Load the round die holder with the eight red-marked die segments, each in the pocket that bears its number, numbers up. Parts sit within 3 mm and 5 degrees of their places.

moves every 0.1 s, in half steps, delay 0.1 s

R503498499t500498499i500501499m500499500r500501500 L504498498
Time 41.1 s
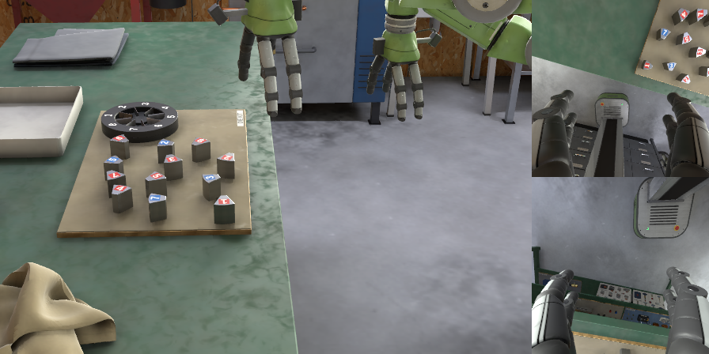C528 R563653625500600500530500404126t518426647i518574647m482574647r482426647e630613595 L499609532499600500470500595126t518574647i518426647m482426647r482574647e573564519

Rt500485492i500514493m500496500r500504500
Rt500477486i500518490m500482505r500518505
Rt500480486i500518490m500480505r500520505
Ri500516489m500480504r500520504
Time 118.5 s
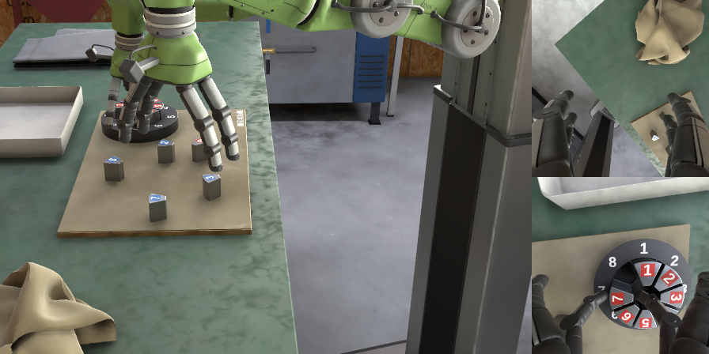C528 R423669645490599501505500600126t518402631i518604628m482533648r482468647e506596640 L469608482500600499416500555126t518574647i518426647m482426647r482574647e533570519

Rm500500499r500499499
Rm500497499r500502499
Rm500496499r500503500
hold
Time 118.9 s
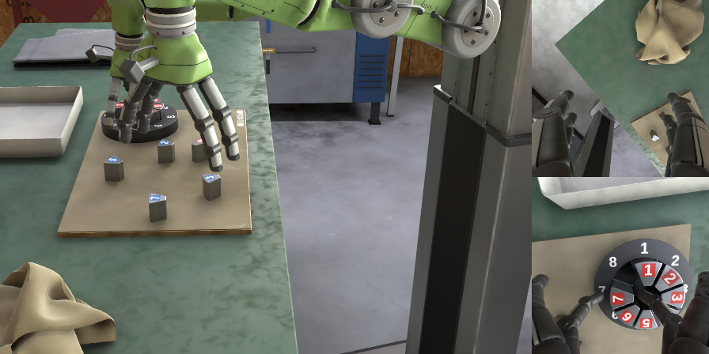C528 R423669645490599500505500600126t518402631i518604628m482532647r482468646e506597640 L469608482500600499416500555126t518574647i518426647m482426647r482574647e533570519

hold
Rr500501500
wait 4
R503498499
hold
hold
hold
R503486499
R504472498
R513460491500504500500
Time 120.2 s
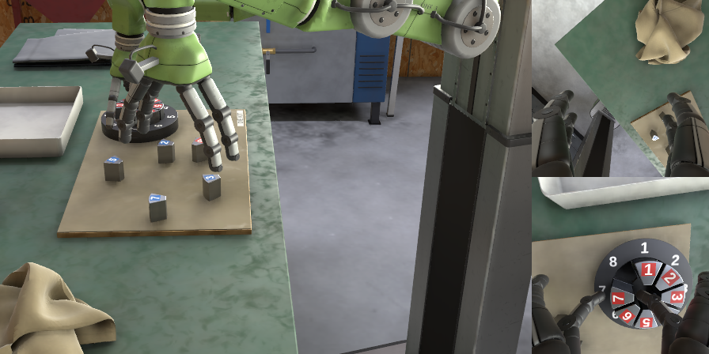C528 R423668644490599501505500600126t518402631i518604628m482531647r482469647e506596640 L469608482500600499416500555126t518574647i518426647m482426647r482574647e533570519

R525458483500510500500e521488492
R544470468500518500500
R562486454500524500500
R582498441498532499500
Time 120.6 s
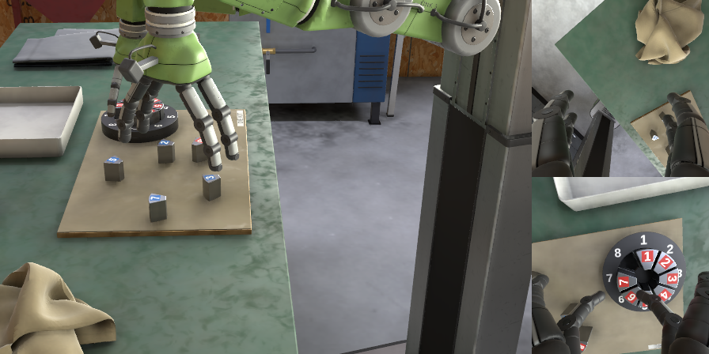C528 R429661640489599501514500599126t518402631i518604628m482531647r482469647e515596638 L469608482500600499416500554126t518574647i518426647m482426647r482574647e533570519

R592498433498540499500
R597500429499542497500
R594502429499542497500
R582506438501536498500
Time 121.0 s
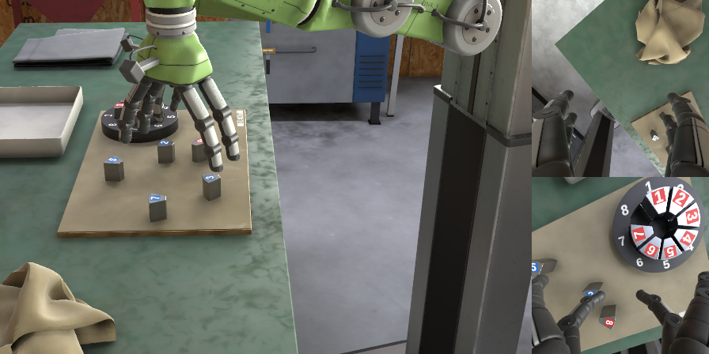C528 R447660626490599504540500592126t518402631i518604628m482531647r482469647e532599635 L469608482500600500416500555126t518574647i518426647m482426647r482574647e533570519

R570514449499528497500
R548518464498518499500
R532518480498512499500
R515510491
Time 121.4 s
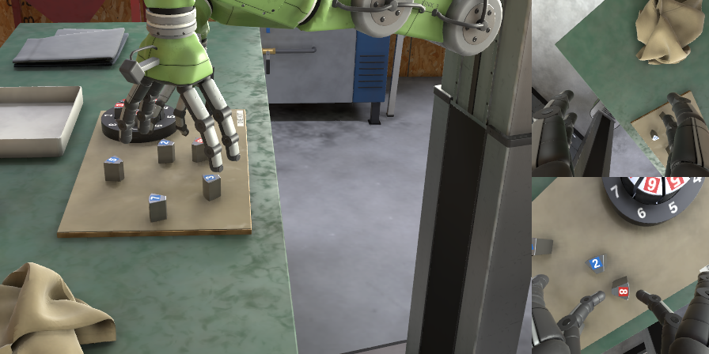C528 R460663617491599506556500583126t518402631i518604628m482531647r482469647e539601636 L469608482500600500416500555126t518574647i518426647m482426647r482574647e533570519

R507504497
hold
hold
R501508503
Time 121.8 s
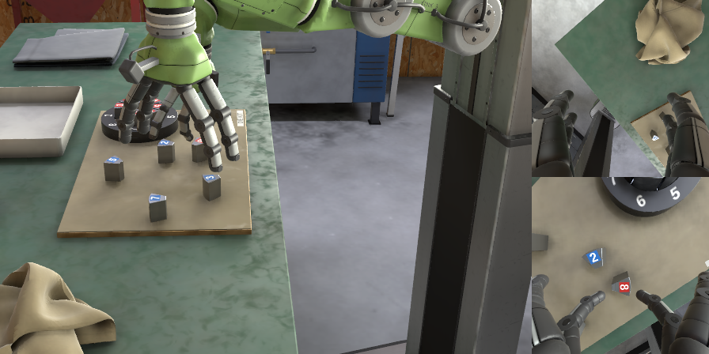C528 R461664616491599506557500582126t518402631i518604628m482531647r482469647e540601636 L469608482500600499416500555126t518574647i518426647m482426647r482574647e533570519

R500520504
R500528504
R501530503
R503526502
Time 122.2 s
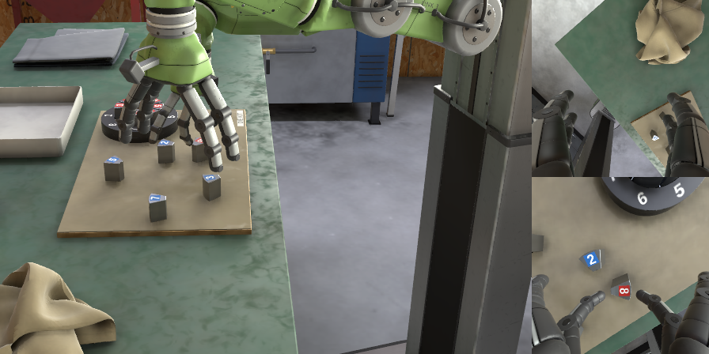C528 R460668616492599506557500582126t518402631i518604628m482531647r482469647e539603636 L469608482500600499416500555126t518574647i518426647m482426647r482574647e533570519

R503518502
R502508501
hold
hold
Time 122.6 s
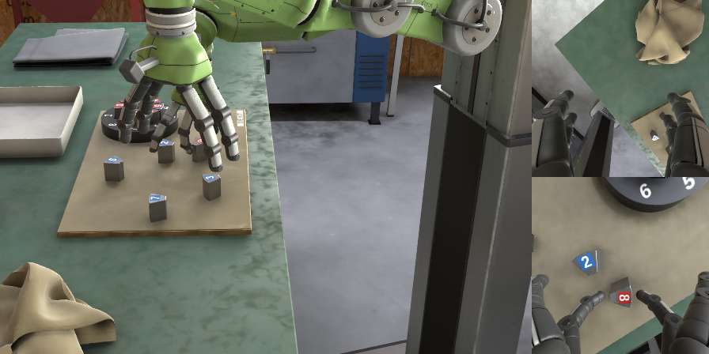C528 R461672616492599506557500582126t518402631i518604628m482531647r482469647e539604636 L469608482500600499416500555126t518574647i518426647m482426647r482574647e533570519

hold
Rm500488500r500512500
hold
hold
Rm500494499r500506499
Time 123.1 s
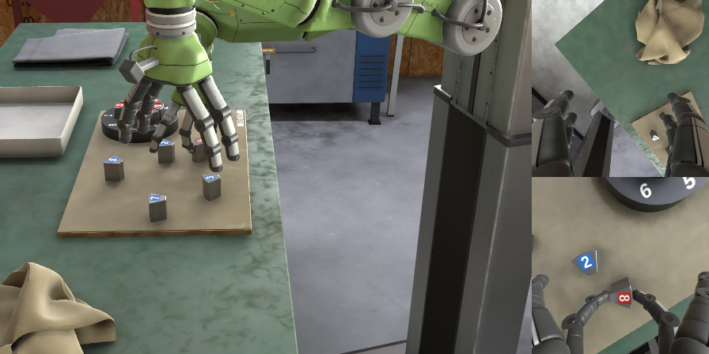C528 R461672616491599506557500582126t518402631i518604628m482523648r482477648e539604636 L469608482500600499416500555126t518574647i518426647m482426647r482574647e533570519

Rm500490498r500510498
Rm500487496r500514497
Rm500484495r500515496
Rm500482494r500516495
Rr500518494
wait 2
R501484503500502500500
R501466503500508500500
R497440508500522500500
R493424515500540500500
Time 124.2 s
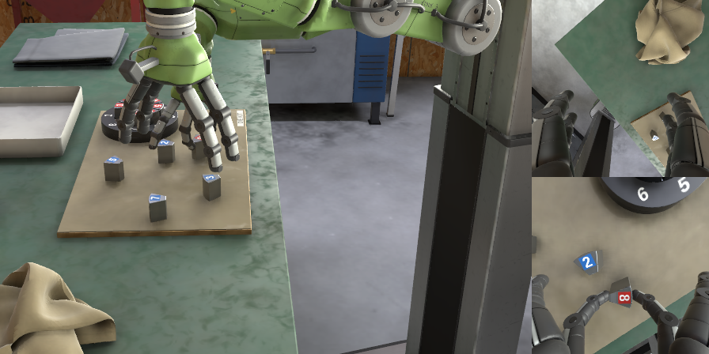C528 R460669617492599506559500581126t518402631i518604628m482523647r482477647e539603636 L469608482500600499416500555126t518574647i518426647m482426647r482574647e533570519

R488434523500564500500
R485456528500582500500
R480478532501594498500
R476490534501598498500e455492496 Le498502499
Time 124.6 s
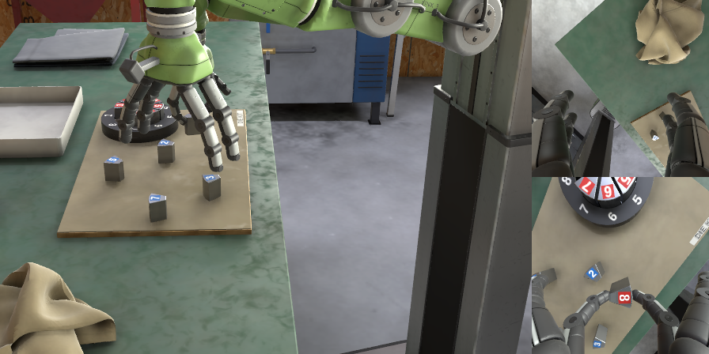C528 R458657621495599509590501543126t518402631i518604628m482523647r482477647e534600635 L469608482500600500416500555126t518574647i518426647m482426647r482574647e533570519

R469496537500600500500e452496498
R464496541500600500500e446496499
R462498542500600500500 Le502492501
R459496538500600500500
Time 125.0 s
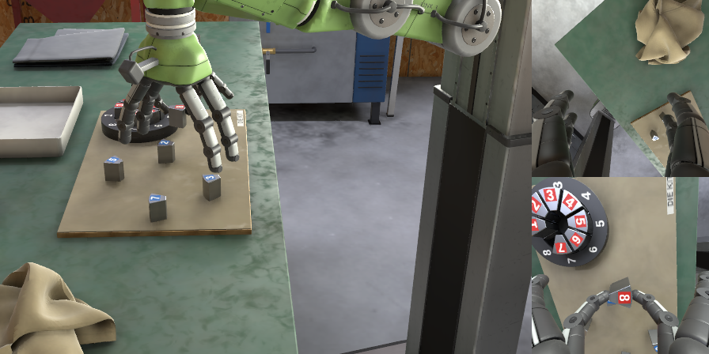C528 R451656629503599510596500474126t518402631i518604628m482523647r482477647e524599635 L469608482500600499416500555126t518574647i518426647m482426647r482574647e533570519

R457498534502600501500
R455496533502600501500
R454496532500600500500
R454496532499600502500
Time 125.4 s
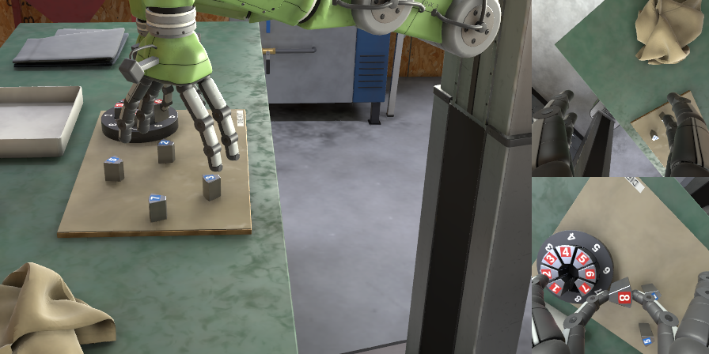C528 R441657636509599506555500417126t518402631i518604628m482523647r482477647e511600636 L469608482500600499416500555126t518574647i518426647m482426647r482574647e534569519

R453498529501600503500
R455496526501598503500
R459494519501598503500
R464494515499598502500
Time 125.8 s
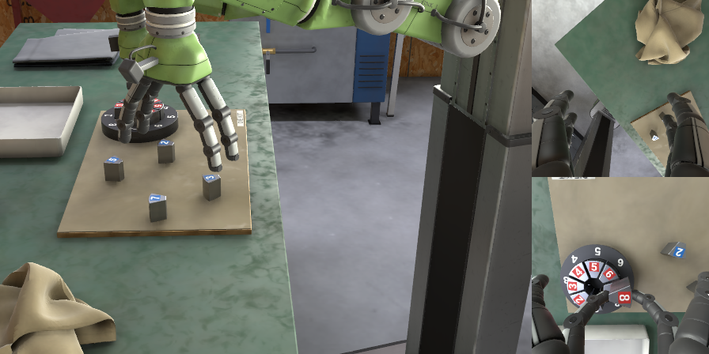C528 R431657641511599499488500401126t518402631i518604628m482523647r482477647e501600640 L469608482500600499416500555126t518574647i518426647m482426647r482574647e534569519

R469496511499590502500
R473496509501578503500
R482498505502556501500
R491500504500534500500
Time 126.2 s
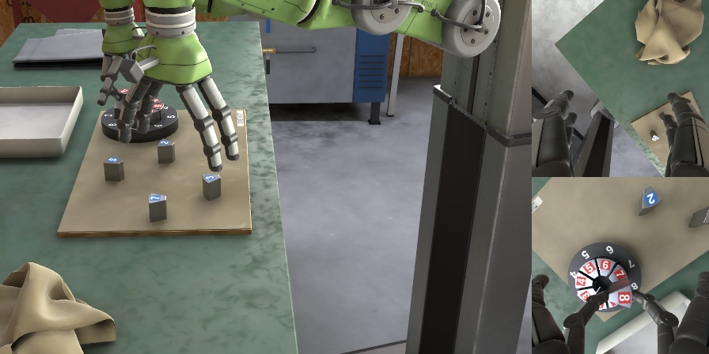C528 R424657643508599493433501425126t518402631i518604628m482523647r482477647e496601642 L469608482500600499416500555126t518574647i518426647m482426647r482574647e534569519

R497500501499516502500
R502498501
hold
hold
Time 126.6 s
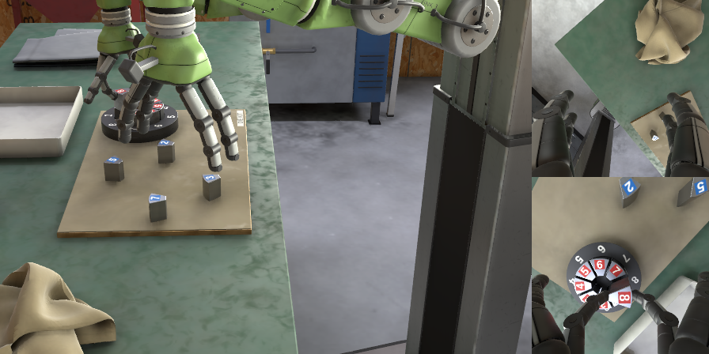C528 R423657644507599492426500433126t518402631i518604628m482523647r482477647e496601642 L469608482500600499416500555126t518574647i518426647m482426647r482574647e534569519

R503504499
R503512499
R503520499
R502526501
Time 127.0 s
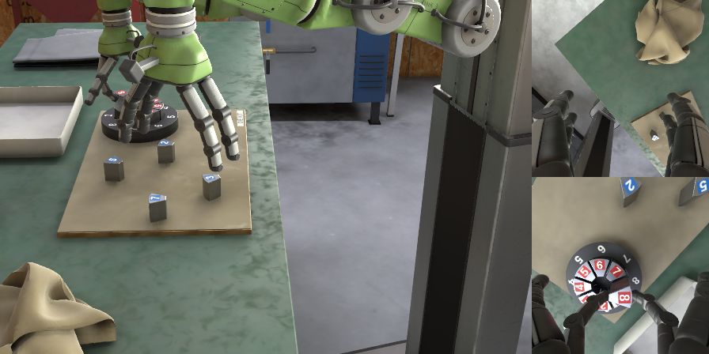C528 R423659644507599492426500433126t518402631i518604628m482523647r482477647e496602642 L469608482500600499416500555126t518574647i518426647m482426647r482574647e534569519

R502528501
R504526500
R504522500
R503518499
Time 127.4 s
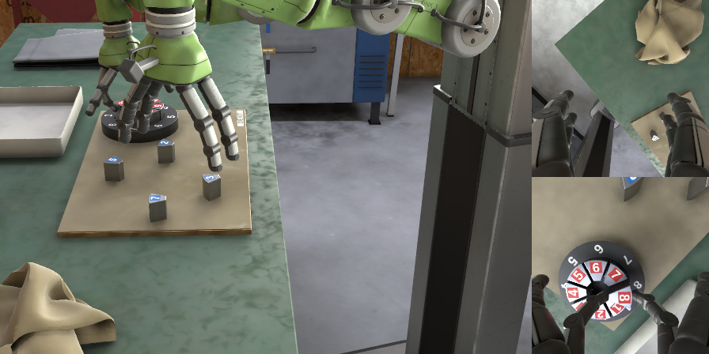C528 R423666644507599492426500433126t518402631i518604628m482523647r482477647e496604642 L469608482500600499416500555126t518574647i518426647m482426647r482574647e534569519

R503512499
R503508499
hold
R503498499
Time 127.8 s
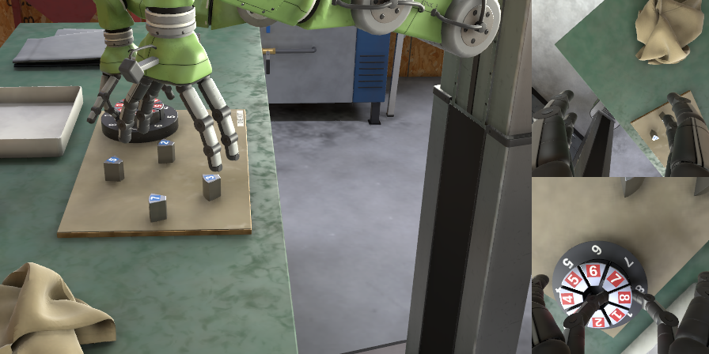C528 R423669644507599492426500433126t518402631i518604628m482523647r482477647e496604642 L469608482500600499416500555126t518574647i518426647m482426647r482574647e534569519

hold
hold
hold
Rm500508500r500493500
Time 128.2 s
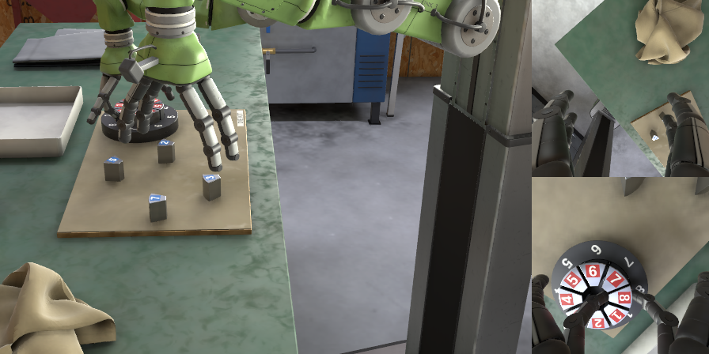C528 R423669644507599492426500433126t518402631i518604628m482523647r482477647e496604642 L469608482500600499416500555126t518574647i518426647m482426647r482574647e534569519

Rm500513500r500487500
hold
R503500499
Rm500500499r500500499
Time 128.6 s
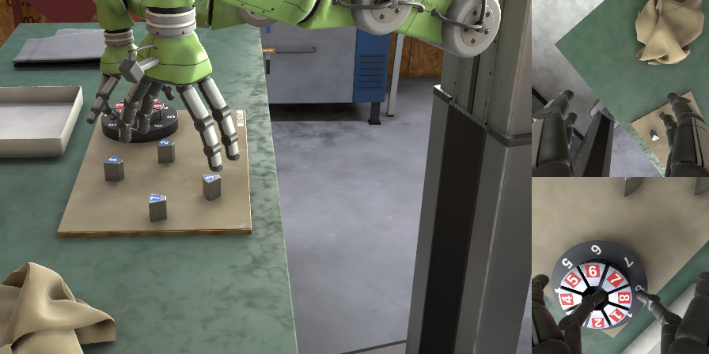C528 R423668644507599492426500433126t518402631i518604628m482533647r482468648e496604642 L469608482500600499416500555126t518574647i518426647m482426647r482574647e534569519

Rm500497499r500503499
hold
Rm500498500
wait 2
R503480502
